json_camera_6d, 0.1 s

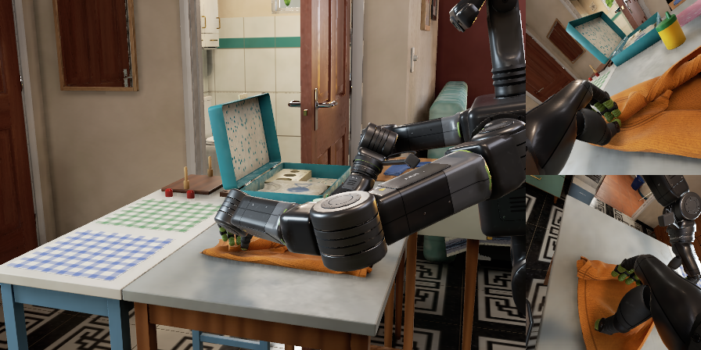R 191 137 1255, 2 98 22, -71 17 -68, 78, tips 15 1 124, 21 93 126, 4 93 125, -13 94 122, -28 95 107. L -40 153 1299, -1 77 64, 7 64 -77, 0, tips 15 -42 122, 21 -57 124, 4 -58 125, -13 -55 122, -27 -57 109. Base. Camera 460, -2 -98 -22
{"right": {"position": [0.191, 0.137, 1.255], "rotation": [0.702, 0.145, -0.697, -0.712, 0.167, -0.682], "gripper": 0.078, "thumb": [0.015, 0.001, 0.124], "index": [0.021, 0.093, 0.126], "middle": [0.004, 0.093, 0.125], "ring": [-0.013, 0.094, 0.122], "little": [-0.028, 0.095, 0.107]}, "left": {"position": [-0.040, 0.153, 1.299], "rotation": [0.998, -0.033, 0.060, 0.067, 0.638, -0.767], "gripper": 0.000, "thumb": [0.015, -0.042, 0.122], "index": [0.021, -0.057, 0.124], "middle": [0.004, -0.058, 0.125], "ring": [-0.013, -0.055, 0.122], "little": [-0.027, -0.057, 0.109]}, "base": [0.000, 0.000, 0.000]}

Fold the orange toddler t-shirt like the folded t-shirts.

{"right": {"position": [0.191, 0.137, 1.255], "rotation": [0.702, 0.145, -0.697, -0.712, 0.167, -0.682], "gripper": 0.077, "thumb": [0.015, 0.000, 0.124], "index": [0.021, 0.093, 0.126], "middle": [0.004, 0.093, 0.125], "ring": [-0.013, 0.093, 0.122], "little": [-0.027, 0.095, 0.107]}, "left": {"position": [-0.041, 0.152, 1.293], "rotation": [0.998, -0.032, 0.058, 0.066, 0.567, -0.821], "gripper": 0.001, "thumb": [0.015, -0.039, 0.123], "index": [0.021, -0.058, 0.125], "middle": [0.004, -0.060, 0.125], "ring": [-0.013, -0.059, 0.122], "little": [-0.027, -0.061, 0.109]}, "base": [0.000, 0.000, 0.000]}
